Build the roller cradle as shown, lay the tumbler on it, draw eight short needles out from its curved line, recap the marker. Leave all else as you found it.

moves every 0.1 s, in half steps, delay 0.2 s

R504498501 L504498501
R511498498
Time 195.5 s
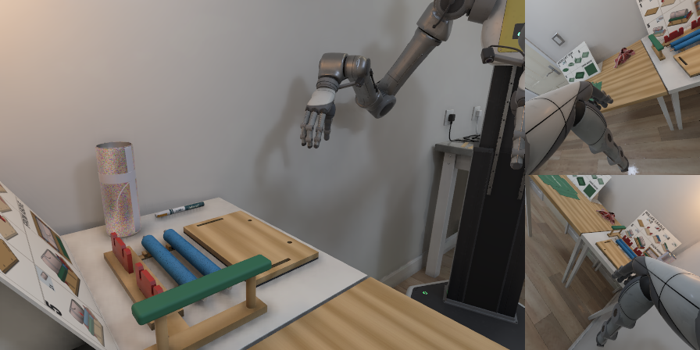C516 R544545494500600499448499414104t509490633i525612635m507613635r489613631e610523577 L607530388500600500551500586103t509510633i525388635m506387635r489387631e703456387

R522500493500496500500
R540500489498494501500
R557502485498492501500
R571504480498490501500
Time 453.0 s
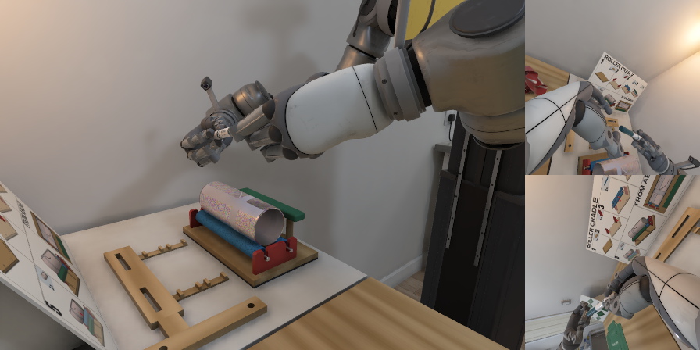C516 R482523387543477412433557453003t517540634i525559635m506560635r489546560e538545506 L500513353454525585579467552025t515477624i517419627m507453584r489456571e623488286

Rt495512496 Li505490499m502451516
Rt495512496 Lm501474502
Rt495512496
Rt495512496 Lt500500501m500501500
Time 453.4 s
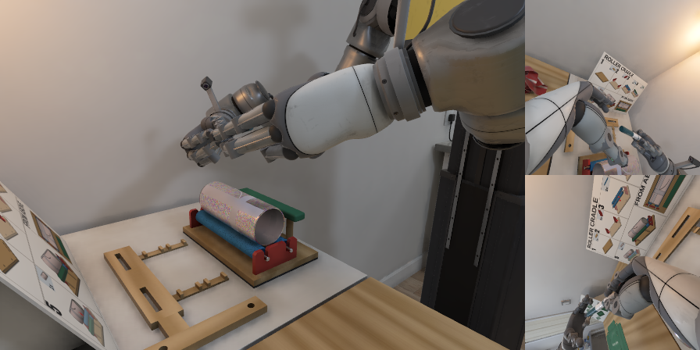C516 R482523387543477412433557453003t517540634i525559635m506560635r489546560e538545506 L500513353454526585579467552097t509507634i524391636m506397635r489456571e623488286

Rt495512496 L501498506t501494501i500503500m500506500
Rt495512495 L497500512t501492501i500507500m500509500e486504499
Rt495512495 L491504520t502490501i500509500m500510500
Rt495512496 L485506529i500509500m500505500
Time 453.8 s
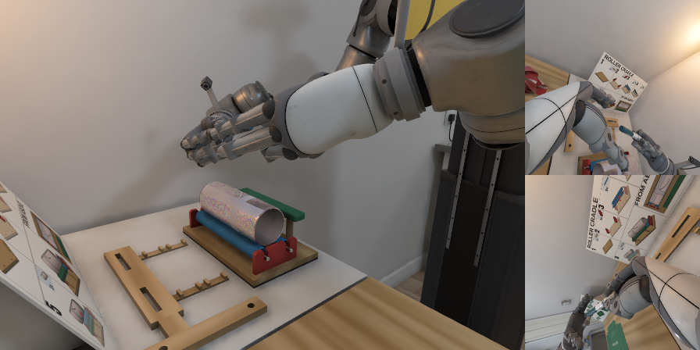C516 R482523387543477412433557453003t517540634i525559635m506560635r489546560e538545506 L500513353454525585579467552102t509509633i525389635m507391635r489456571e623488286

Rt495512496 L483508535500498500500i500509500m500505500
Rt495512496 L483508535502498500500t501497498i500510500m500505500
Rt495512496 L484508533t501494499i500510500m500508500
Rt495512496 L484510533t501491500i500510500m500510500
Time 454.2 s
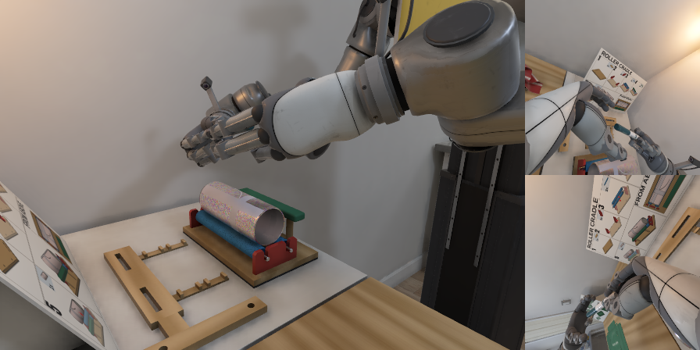C516 R482523387543477412433557453003t517540634i525559635m506559635r489546560e537546506 L497515358454525585578467553081t511498635i525402635m507400635r489456571e618494288

Rt495512496 L484508533t502490500i500510500m500511500
Rt495512496 L484508531t502490500i500505500m500511500
Rt495512496 L486508534500498502500t502490500i500505500m500511500e471530518
Rt495512496 L485508535t502490500i500505500m500506500
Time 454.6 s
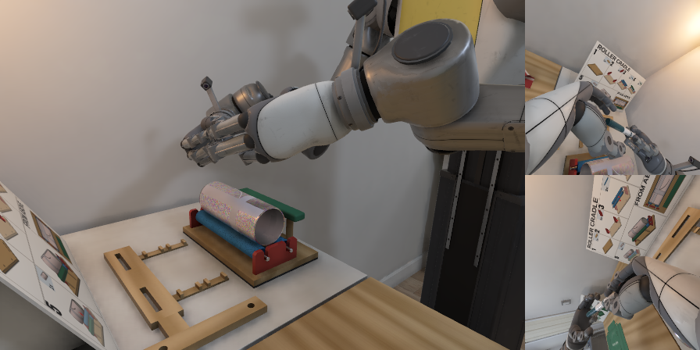C516 R482523387543477412433557453003t517540634i525559635m506559635r489546560e537546506 L493517365454524585578467552059t512489634i525415635m506412635r489456571e611502291

Rt495512496 L487506530t502490500i500505500m500505500
Rt495512496 L490504524t500497500i500505500m500504500
Rt495512496 L494502515t500497500i500504500
Rt495512496 Li500502500
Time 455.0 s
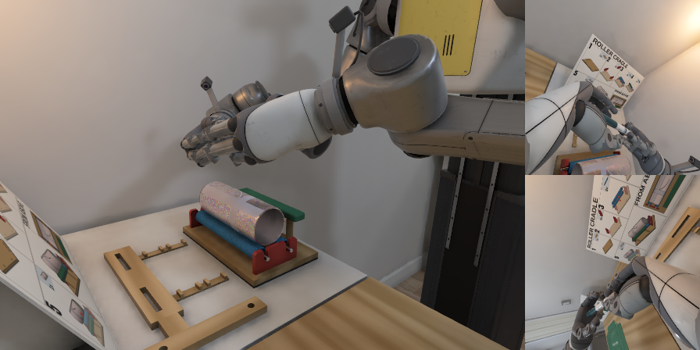C516 R482523387543477412433557453003t517540634i525559635m506559635r489546560e538545506 L490519372453524585578467553038t514477634i525421635m506422635r489456571e606509295

Rt495512496 Lt500493499i500503499m500503499r500500497
Rt495512496 Lt500499500i500501500m501500500r500501500
Rt495512496 Lt500501500i500499500r500500501
Rt495512496 Lt500500501i500502501m500502501
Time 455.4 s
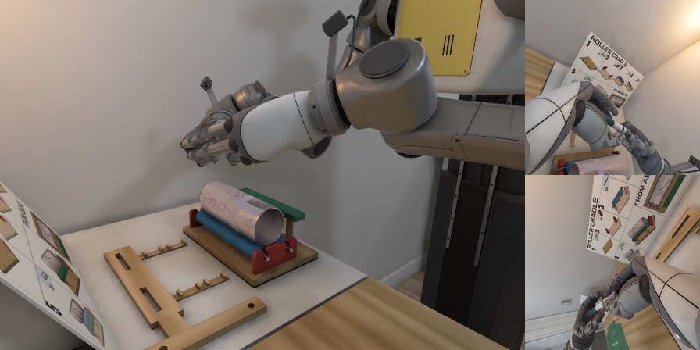C516 R482523387543477412433557452003t517540634i525559635m506559635r489546560e538545506 L489520374453524585578467553031t515473634i525425635m506426635r489456571e604510296

Rt495512496 L501496504t500498500i500501500m500501500
Rt495512496 L501494504t501492499i500504499m499504499r500500497
Rt495512496 L501494504t500498500i500503500m500503500r500501500
Rt495512496 L501496504t500501500i500499500m500500501r500500501
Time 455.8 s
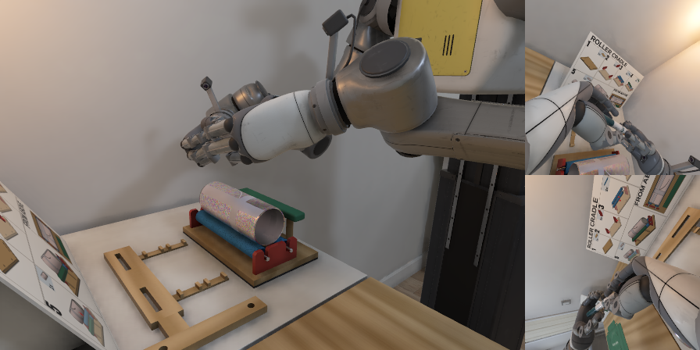C516 R482523387543477412433557453003t517540634i525559635m506559635r489546560e538545506 L489520374453524585578467553027t515471634i525427635m507428635r489456571e604510296

Rt495512496 Lt500498500i500501500m500501500r500500501
Rt495512496 Lt500500501i500502500m500502500
Rt495512496 Lt500501500i500499500m500501499
Rt495512496 Lt500496499i500502500m500504499r500500499
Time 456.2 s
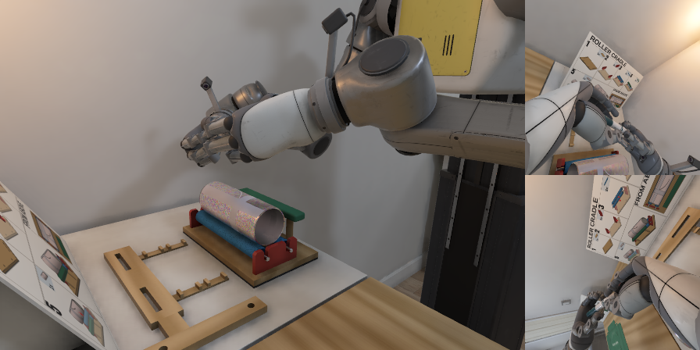C516 R482523387543477412433557453003t517540634i525559635m506559635r489546560e538545506 L488519374453524585578467553022t515468634i525429635m507430635r489457571e604510296

Rt495512496 Lt500498500m500502500r500500501
Rt495512496 Lt501496500i500504500m500504500r500500501
Rt495512496 Li500504500m500504500
Rt495512496 Lt501496500i500504500m500504500
Rt495512496 Li500505500m500504500
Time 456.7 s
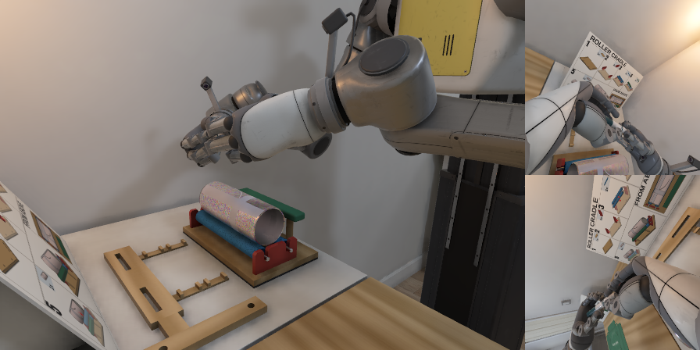C516 R482523387543477412433557453003t517540634i525559635m506559635r489546560e538545506 L488519374453524585578467553017t516466634i525431635m507433635r489457572e604510296

Rt495512496 Lt501497500i500505500m500504500
Rt495512496 Lt500499500i500505500m500499500
Rt495512496 Lt500501500i500505500m500499500
Rt495512496 Li500505500
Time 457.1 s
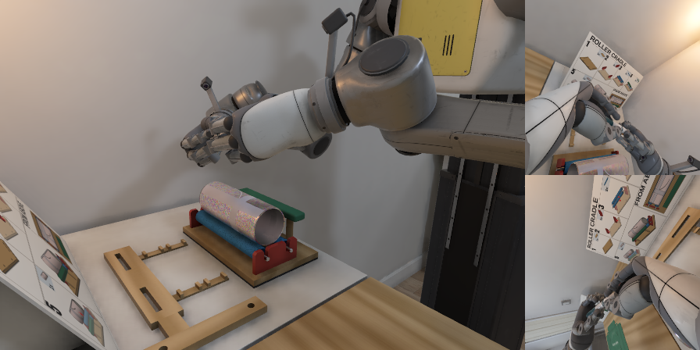C516 R482523387543477412433557452003t517540634i525559635m506559635r489546560e538545506 L488519374453524585578467553009t516463634i525437635m507438635r489457572e604510296

Rt495512496 Li500505500
Rt495512496 Lt500495499i500501499m500502499r500500499
Rt495512496 Lt501490497i499502498m500505498r500500497
Rt495512496 Lt501490497
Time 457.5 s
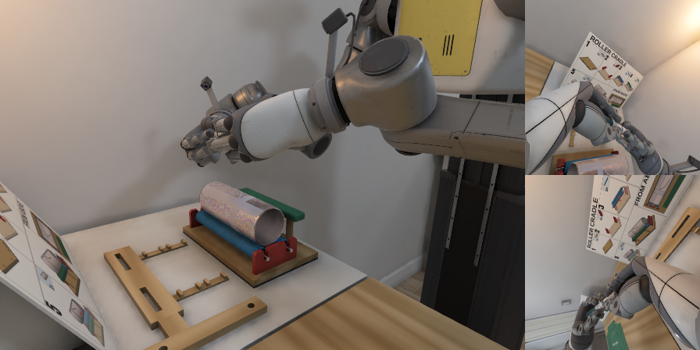C516 R482523387543477412433557452003t517540634i525559635m506559635r489546560e538545506 L488519374453524585578467553007t516464634i526443636m507436635r489457572e604510296

Rt495512495 Lt500495499i500501500m500503499
Rt495512495 Lt499500500m500501499r500500501
Rt495512496 Lt500502500i500500501m500499500r500500502
Rt495512496 Lt500502500i500499500
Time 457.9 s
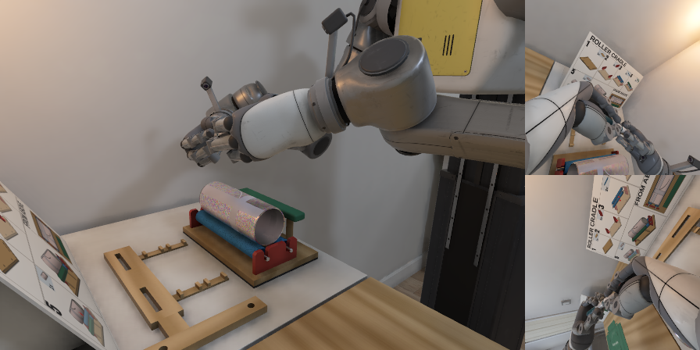C516 R482523387543477412433557453003t517540634i525559635m506560635r489546560e538545506 L488519374453524585578467553004t517460633i525444635m507437635r489457569e604510296

Rt495512496 Lt500502500i500498500m500499500
Rt495512496 Lt500502500m500498500
Rt495512496 Lt499504500i500496500m500496500
Rt495512496 Lt500503500i500494500m500497500
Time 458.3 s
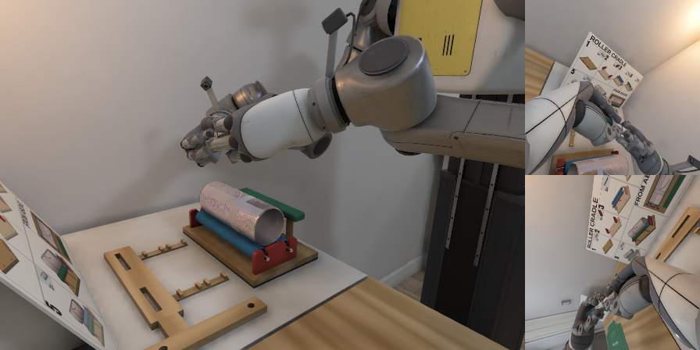C516 R482523387543477412433557453003t517540634i525559635m506559635r489546560e538545506 L488519374453524585578467553007t516463634i525443635m507436635r489457571e604510296

Rt495512496 Lt500501500i500492500m500499500
Rt495512496
Rt495512496 L503498503
Rt495512496 L503500503
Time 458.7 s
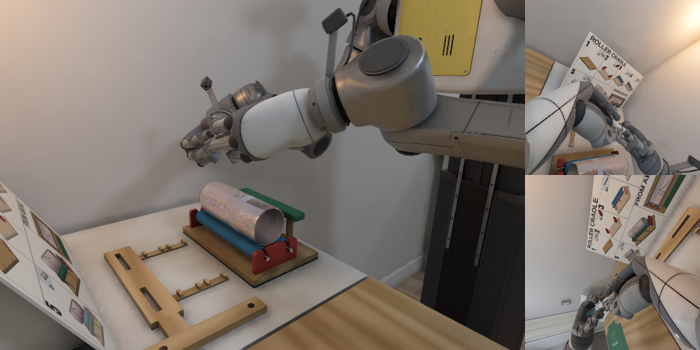C516 R482523387543477412433557453003t517540634i525559635m506559635r489546560e538545506 L488519374453524585578467553015t516466634i525437635m507432635r489457571e604510296

Rt495512496 L503502503r500500501
Rt495512496 L503502503
Rt495512496
Rt495512496
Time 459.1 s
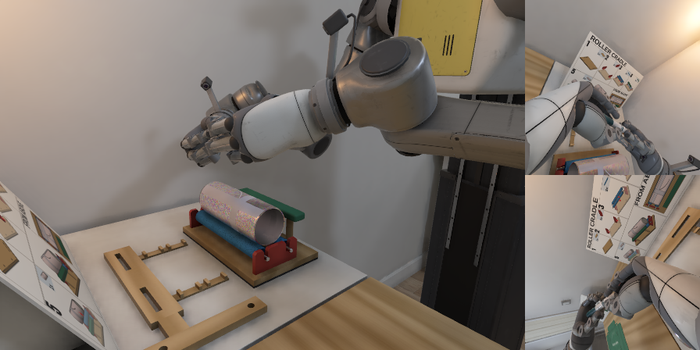C516 R482523387543477412433557453003t517540634i525559635m506559635r489546560e538545506 L489520374453524585578467553016t516466634i525434635m507433635r489457571e604510296

Rt495512496 Li500501500m500502500
Rt495512496 Lt500497500i500503500m500505500
Rt495512496
Rt495512496 Lt500497500i500504500m500505500
Rt495512496 Lt500497500i500504500m500505500
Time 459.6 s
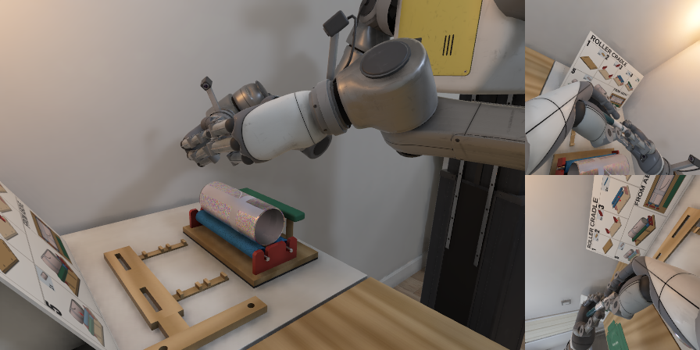C516 R482523387543477412433557453003t517540634i525559635m506559635r489546560e538545506 L489520374453524585578467553012t516464634i525435635m507436635r489457572e604511296

Rt495512496 Li500504500m500505500
Rt495512496 Lt500502500i500504500m500500499
Rt495512496 Li500504500m500499499
Rt495512496 Li500505500
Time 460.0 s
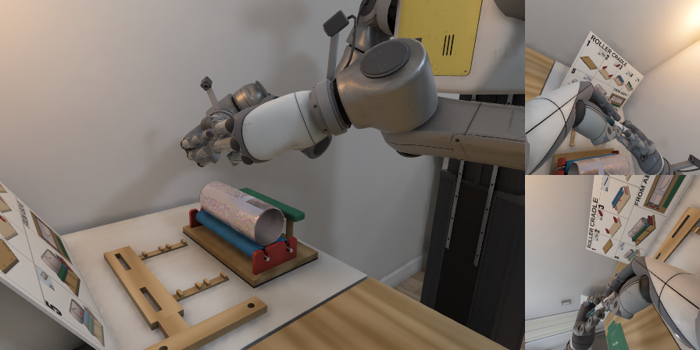C516 R482523387543477412433557452003t517540634i525559635m506559635r489546560e538545506 L489520374453524585578467553007t516463634i526440635m507440636r489457572e604511296

Rt495512496 Lt500496499i500500499m499503499r500500499
Rt495512496 Lt501492499i499501499m499504499r500500497
Rt495512496 Lt501493499i499500499
Rt495512496 Lt500493499i499503499m500505499r500500497
